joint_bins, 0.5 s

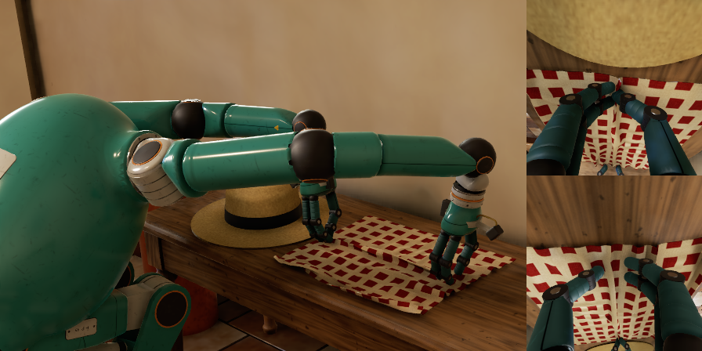R joints -14 110 40 56 -58 86 -26, 491 -647 486, -7 17 -98, -100 -1 7, 27, tips 0 -23 145, 12 21 146, -12 21 146. L joints 141 -10 -71 39 -92 82 78, 484 -327 480, -6 -20 -98, 100 0 -6, 0, tips 0 5 147, 12 -7 147, -12 -6 148. Torso joints 17. Camera -741 -1545 1243, 62 71 -34, 73 -68 -8

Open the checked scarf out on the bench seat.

125 130 124 128 133 122 126 56 128 128 128 128 128 128 128 128 128 128 128 128 128 128 128 128 0 128 128 128 128 128 128 128 128 128 128
